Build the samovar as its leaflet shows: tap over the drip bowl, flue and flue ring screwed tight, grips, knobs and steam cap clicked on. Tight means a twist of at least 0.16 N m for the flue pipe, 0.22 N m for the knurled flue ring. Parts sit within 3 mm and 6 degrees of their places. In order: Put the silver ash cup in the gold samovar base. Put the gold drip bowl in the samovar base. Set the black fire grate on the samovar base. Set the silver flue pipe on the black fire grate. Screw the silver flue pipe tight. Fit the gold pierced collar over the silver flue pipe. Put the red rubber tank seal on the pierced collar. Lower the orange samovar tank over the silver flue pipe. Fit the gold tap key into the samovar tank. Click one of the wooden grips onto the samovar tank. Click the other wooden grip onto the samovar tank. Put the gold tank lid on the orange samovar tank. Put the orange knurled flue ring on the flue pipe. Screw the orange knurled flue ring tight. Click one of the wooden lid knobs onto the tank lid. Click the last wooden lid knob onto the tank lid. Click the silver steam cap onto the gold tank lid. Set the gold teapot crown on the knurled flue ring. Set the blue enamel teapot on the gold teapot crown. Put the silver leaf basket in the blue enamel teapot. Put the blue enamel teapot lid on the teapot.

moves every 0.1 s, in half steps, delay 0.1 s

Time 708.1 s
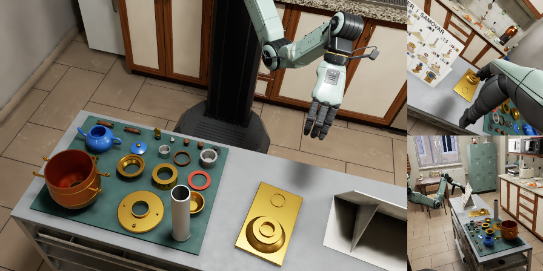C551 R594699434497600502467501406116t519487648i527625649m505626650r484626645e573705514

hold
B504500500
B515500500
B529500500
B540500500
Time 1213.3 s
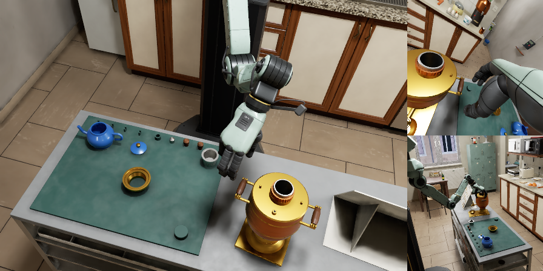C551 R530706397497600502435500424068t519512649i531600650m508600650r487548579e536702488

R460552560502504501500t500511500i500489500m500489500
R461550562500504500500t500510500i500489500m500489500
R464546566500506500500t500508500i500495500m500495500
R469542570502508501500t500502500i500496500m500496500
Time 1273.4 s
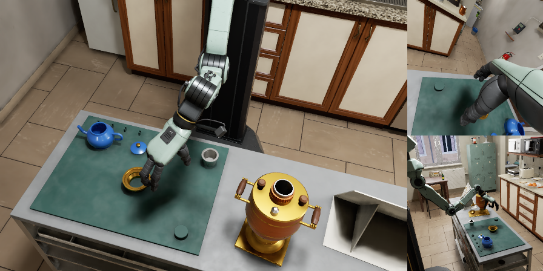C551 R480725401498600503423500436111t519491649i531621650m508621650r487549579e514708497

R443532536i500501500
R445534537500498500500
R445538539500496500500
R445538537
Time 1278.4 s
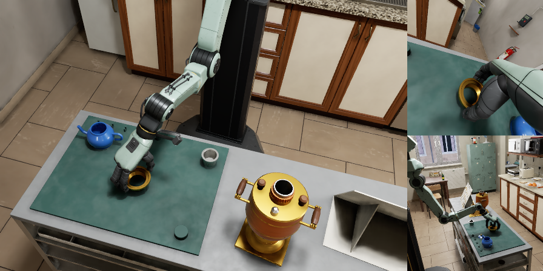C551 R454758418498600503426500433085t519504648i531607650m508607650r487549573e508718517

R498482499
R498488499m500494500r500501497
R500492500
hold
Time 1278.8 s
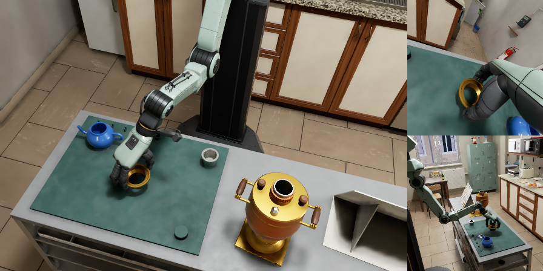C551 R454754418498600503426500433085t519504648i531607650m508607650r487550569e508718516

Rr499501499
hold
hold
R500494500
R500486500
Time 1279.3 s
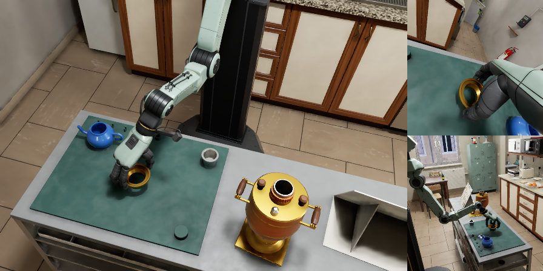C551 R454754418498600503426500433085t519504648i531607650m508607650r486551568e508718516

R503474499
R503464499
R508452497
R515444493
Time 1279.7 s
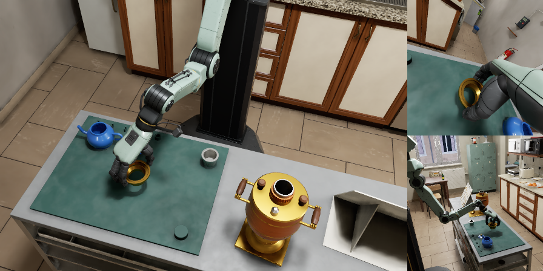C551 R455746417498600502426500433085t519504648i531607650m508607650r486551568e507717514

R526446487502498501500
R537452482
R543456478501498498500
R543460476501498498500
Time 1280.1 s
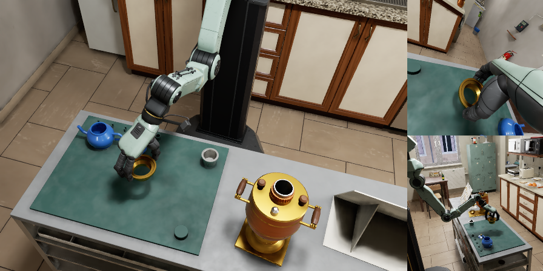C551 R462736414497600503427500432085t519504648i531607650m508607650r486551568e508715510

R546460475500496500500
R548458475
R549456478500498500500
R548460480
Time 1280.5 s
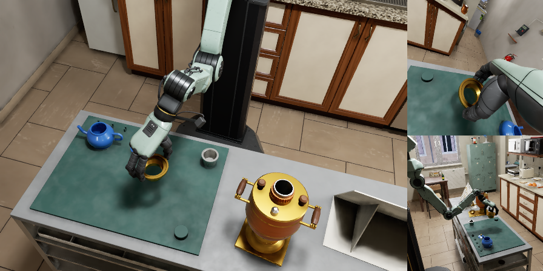C551 R472727408497600503428500431085t519504648i531607650m508607650r486551568e510713504

R548460480501498498500
R546460479501496498500
R547458477
R550458476500498500500
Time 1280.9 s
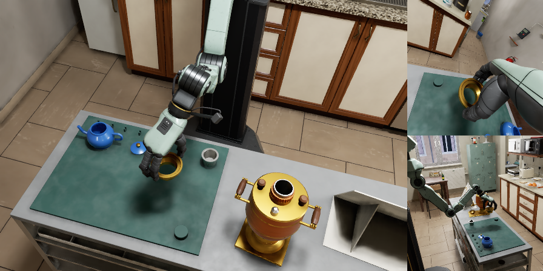C551 R484718403498600503429500429085t519504648i531607650m508607650r486551568e515708496

R549456478500498500500
R546456479500498500500
R547454477500496500500
R550454476
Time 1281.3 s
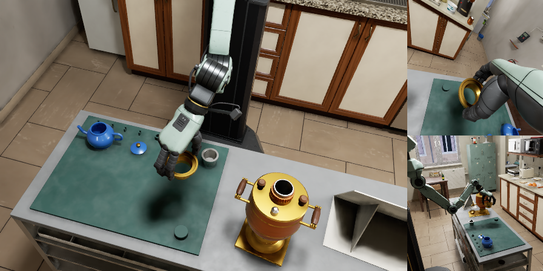C551 R495708398497600503431500428085t519504648i531607650m508607650r486551568e519703489

R550456476
R552458477501498498500
R554460476
R554464476500498500500
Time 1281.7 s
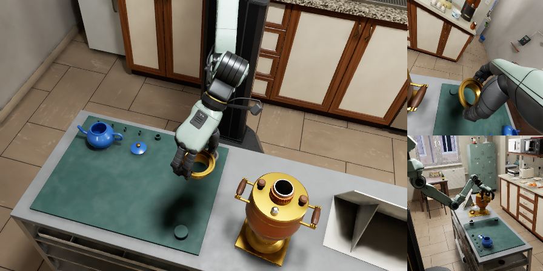C551 R506699393498600503432501427085t519504648i531607650m508607650r486551568e524697482

R553466477
R552464477500498500500
R552462477
R552464477498498499500
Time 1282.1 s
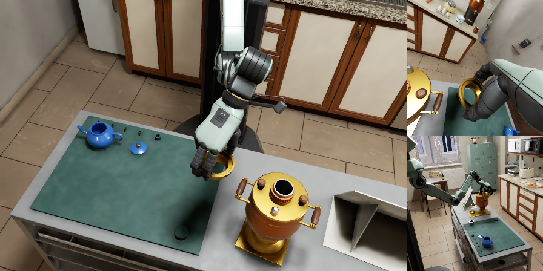C551 R518691387497600503432501426085t519504648i531607650m508607650r486551568e531690476

R552464475
R551464472500498500500
R550472474
R553482477
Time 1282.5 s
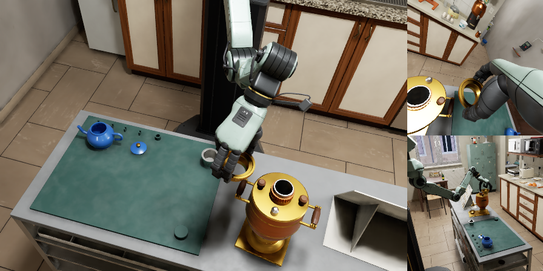C551 R528684382497600503433501426085t519504648i531607650m508607650r486551568e535683471

R560490482498502499500
R563494485498504499500
R565498486498504499500
R563498485498504499500
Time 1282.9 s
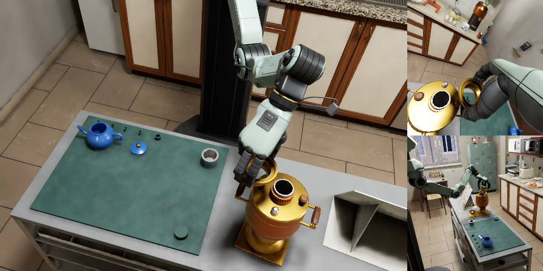C551 R543683377498600503432500427084t519504648i531607650m508607650r486551568e545676469

R556504487
R547506490500502500500
R536510494
R526512499498502499500
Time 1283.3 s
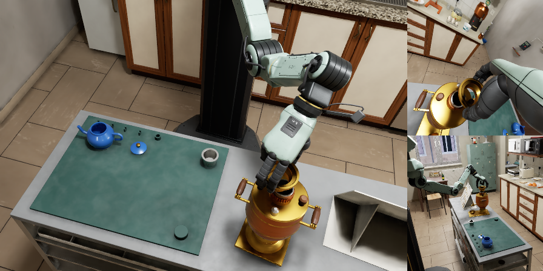C551 R554684375498600503430500428084t519504648i531607650m508607650r486551568e551673468

R519512501
R511512500
R505508498
R503504499
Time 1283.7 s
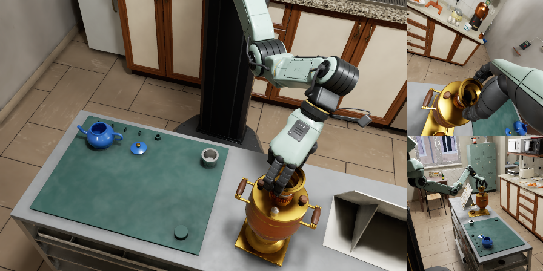C551 R557687375498600502430500429084t519504648i531607650m508607650r486551568e553674469

hold
R500500500
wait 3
R500500500
R503502499
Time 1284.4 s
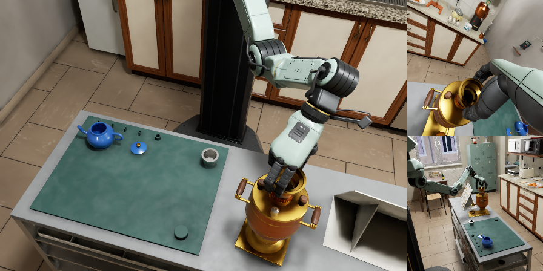C551 R557688374498600502430500429084t519504648i531607650m508607650r486551568e553674469

R503504499
R500506500
R499506502
R499506502
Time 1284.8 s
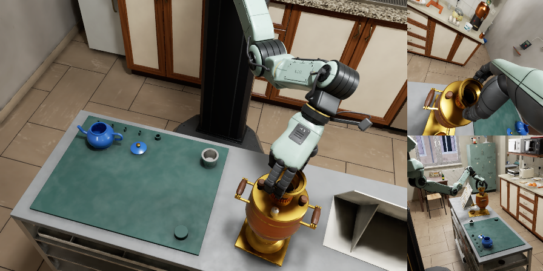C551 R558689374498600502430500429084t519504648i531607650m508607650r486551568e553674469

R500504500
R500502500
R499500502
R499500502
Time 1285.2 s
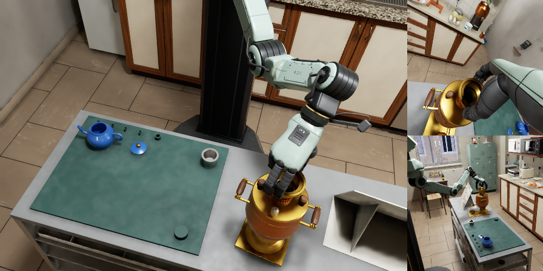C551 R558690374498600502430500429084t519504648i531607650m508607650r486551568e553675470

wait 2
R500500500
hold
R499502502
R498504499
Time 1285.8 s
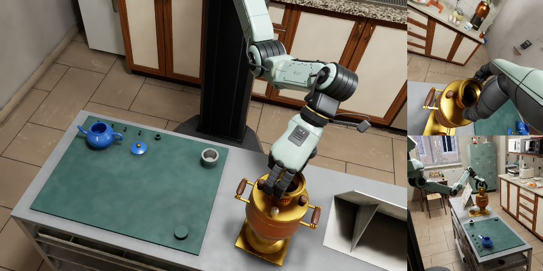C551 R558691374498600502430500429084t519504648i531607650m508607650r486551568e553675470

R500506500
R500504500
R500502500
R500502500
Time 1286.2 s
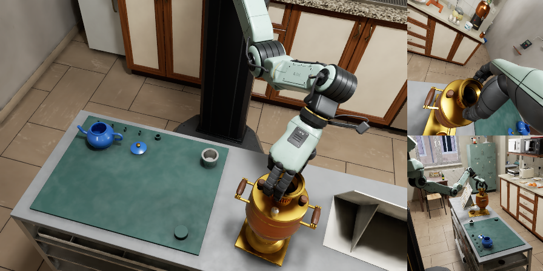C551 R558692374498600502430500429084t519504648i531607650m508607650r486551568e552675470

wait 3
R500502500t500505500i500498500m500497500
Rt500499500i500499500m500499500
Ri500501500m500501500
hold
Rt500499500i500501500m500501500
Ri500502500m500502500
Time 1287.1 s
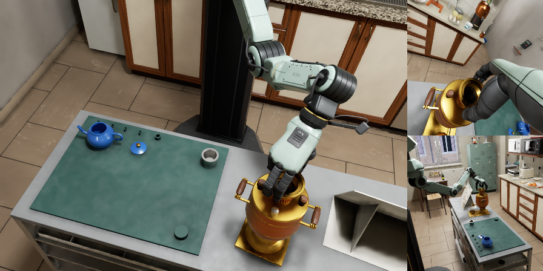C551 R558692374498600502430500429088t519502648i531609650m508609650r486551568e552676470

Rt500495500i500505500m500505500r500500501
Rt500493500i500508500m500508500r500498505
Rt500492500i500508500m500509500r501499506
Ri500506500r501499506
Rr500499506
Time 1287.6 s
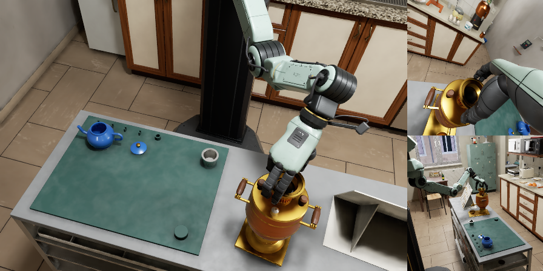C551 R558692374498600502430500429107t519493648i531619650m508619650r487550574e552676470

Rr500499506
Rr500499504
hold
hold
R500494500
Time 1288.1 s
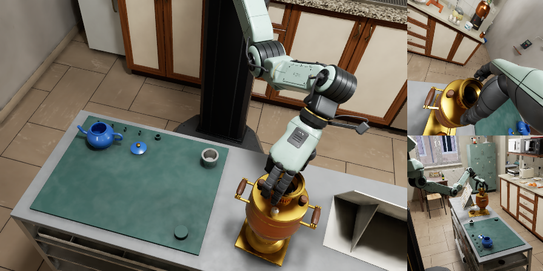C551 R558692374498600502430500429109t519492648i531620650m508620650r487548579e552676470

R499486502
R492476503
R481470506
R462474511502496501500
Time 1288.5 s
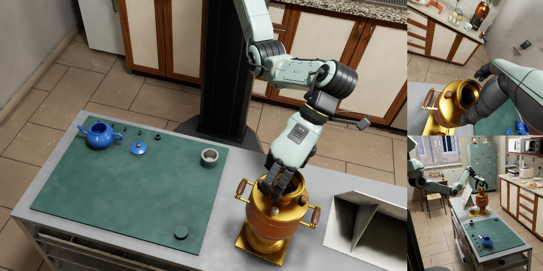C551 R557688375498600502430500429109t519492648i531620650m508620650r487548579e552675469

R444484517502492501500
R429496522500492500500
R419500523500492500500t500499501i500501500m500501500
R415504528502492501500t501496500i500504500m500504500
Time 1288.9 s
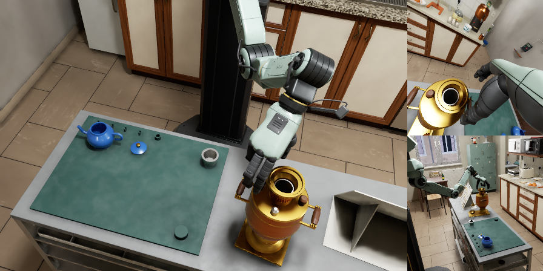C551 R541685379497600502434500425109t519492648i531620650m508620650r487548579e543681471

R417506533502492501500t501495499i500505499m500506500
R420514536502492501500
R421520539500492500500
R424524542500492500500
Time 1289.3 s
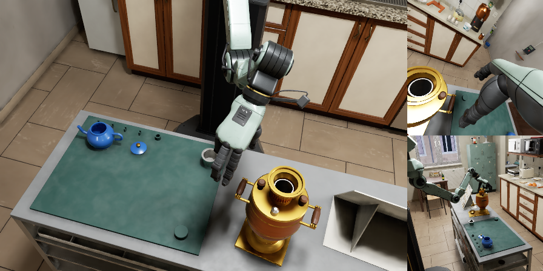C551 R525688386497600502439500421116t520488648i531621651m508625650r487548579e535687474

R426524543502492501500
R427522545503492499500
R426524549503492499500
R426528549502492501500
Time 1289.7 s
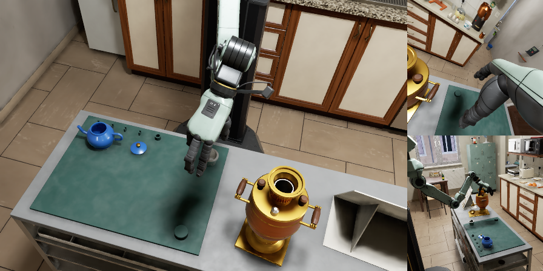C551 R508693396497600502444500417116t520487647i531620651m508626650r487548579e524696481

R427528545500494500500
R430528544500494500500
R429526546502492501500
R429526546502492501500
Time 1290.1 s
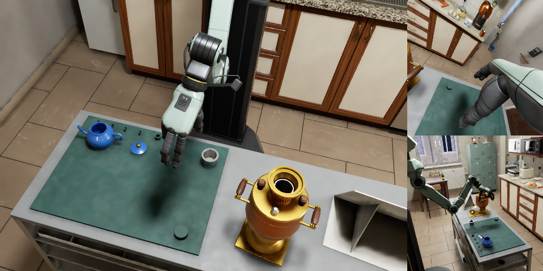C551 R492699407497600502449500414116t520487647i531620651m508626650r487548579e515704490

R430526544500492500500
R429526546500492500500
R428526548500492500500
R431530547500492500500
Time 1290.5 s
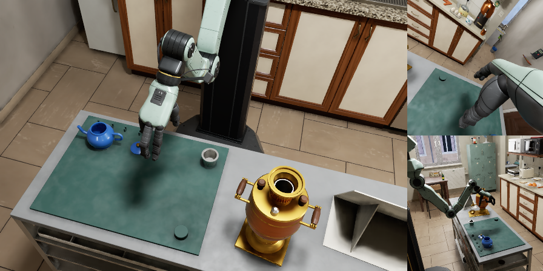C551 R474705418497600501456500410116t520487647i531620651m508626650r487548579e505710502

R432536545500492500500
R432536549500492500500
R435536554502492501500
R436532555502492501500
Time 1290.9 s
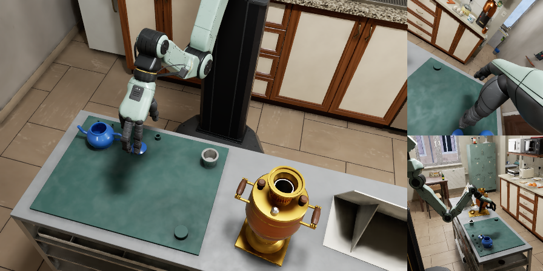C551 R461712428497600501461500408116t520487647i531620651m508626650r487548579e500713509

R437530553500492500500
R437530549500492500500
R435530548500492500500
R434530550500492500500
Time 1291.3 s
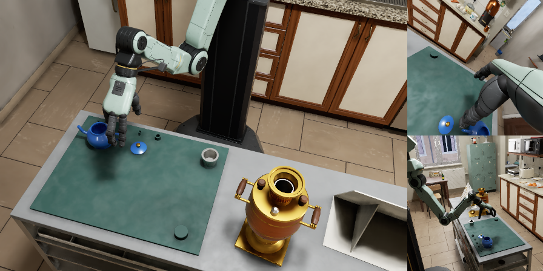C551 R447719439497600501467500405116t520487647i531620651m508626650r487548579e496716518

R435532552500492500500
R437534553500492500500
R438536551502492501500
R444532545502492501500
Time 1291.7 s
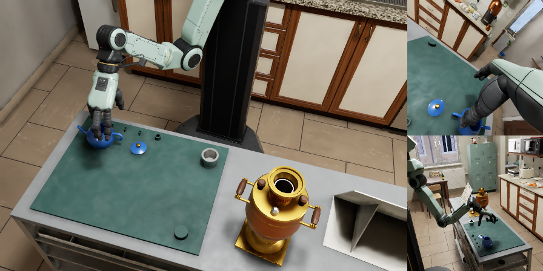C551 R432727451497600501474500403116t520487647i531620651m508626650r487548579e491716525

R453526540499492502500
R461520535499494502500
R467516530
R475512521500498500500
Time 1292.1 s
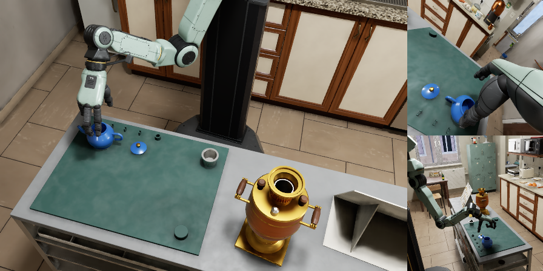C551 R421733461497600501479500402116t520487647i531620651m508626650r487548579e486716530

R482510513
R488506508502498501500
R494502504
hold
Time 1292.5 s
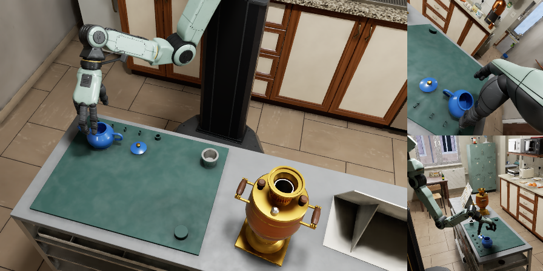C551 R418734463497600501481500402116t520487647i531620651m508626650r487548579e485716531

R500500500
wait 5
Ri499505498m499500500r500498509
Ri498505498m498500500r499502534
Ri497505498m498500500r497537561
